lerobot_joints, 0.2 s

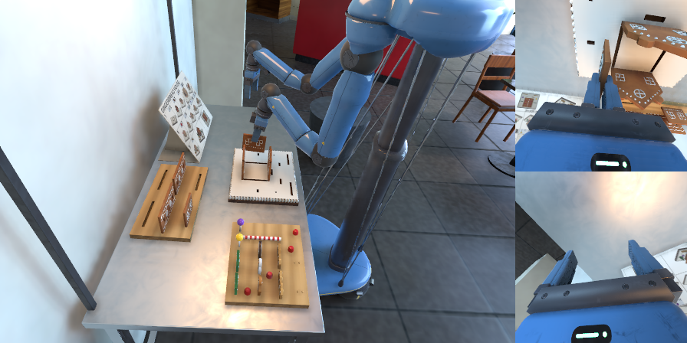R joints 4 28 87 0 -115 -4, 584 -255 185, 0 0 -100, 0 100 0, 94. L joints -25 -1 120 -8 -109 39, 420 88 150, 21 4 -98, -29 96 -2, 11. Torso joints 786. Base. Camera 58 1104 872, 24 -72 -65, -93 -37 7
{"right_j1.pos": 4.5, "right_j2.pos": 27.8, "right_j3.pos": 87.5, "right_j4.pos": 0.0, "right_j5.pos": -115.1, "right_j6.pos": -4.5, "right_grip.pos": 100, "left_j1.pos": -25.0, "left_j2.pos": -1.4, "left_j3.pos": 120.4, "left_j4.pos": -7.8, "left_j5.pos": -108.9, "left_j6.pos": 38.9, "left_grip.pos": 12, "t1.pos": 785.7, "forward.pos": 0.0, "left.pos": 0.0, "turn_left.pos": 0.0}

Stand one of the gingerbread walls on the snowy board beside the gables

{"right_j1.pos": 4.5, "right_j2.pos": 27.8, "right_j3.pos": 87.5, "right_j4.pos": 0.0, "right_j5.pos": -115.1, "right_j6.pos": -4.5, "right_grip.pos": 100, "left_j1.pos": -25.0, "left_j2.pos": -3.1, "left_j3.pos": 119.1, "left_j4.pos": -7.6, "left_j5.pos": -108.8, "left_j6.pos": 42.6, "left_grip.pos": 0, "t1.pos": 785.7, "forward.pos": 0.1, "left.pos": 0.0, "turn_left.pos": 0.0}
